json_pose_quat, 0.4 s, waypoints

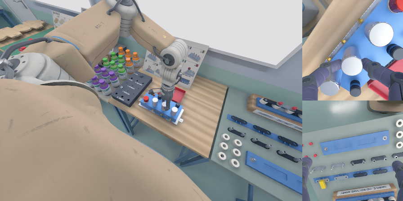R 452 -433 275, 0 0 -100, 0 100 0, 126, tips 0 -74 146, 0 74 147. L 356 224 68, 0 0 -100, 57 82 0, 25, tips 0 20 145, 0 -22 146. Base. Head 44 55. Camera 70 50 578, 41 40 -82, 70 -72 0
{"right": {"position": [0.452, -0.433, 0.275], "rotation": [0.002, 0.000, -1.000, 0.000], "gripper": 0.126, "thumb": [0.000, -0.074, 0.146], "index": [0.000, 0.074, 0.147]}, "left": {"position": [0.356, 0.224, 0.068], "rotation": [0.000, -0.297, -0.955, 0.001], "gripper": 0.025, "thumb": [0.000, 0.020, 0.145], "index": [0.000, -0.022, 0.146]}, "base": [0.000, 0.000, 0.000], "head": [0.769, 0.961]}

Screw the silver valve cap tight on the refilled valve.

{"right": {"rotation": [0.001, 0.000, -1.000, 0.000]}, "left": {"position": [0.356, 0.223, 0.069], "rotation": [0.002, -0.668, -0.744, 0.001], "gripper": 0.011, "thumb": [0.000, -0.015, 0.125], "index": [0.000, 0.027, 0.114]}}
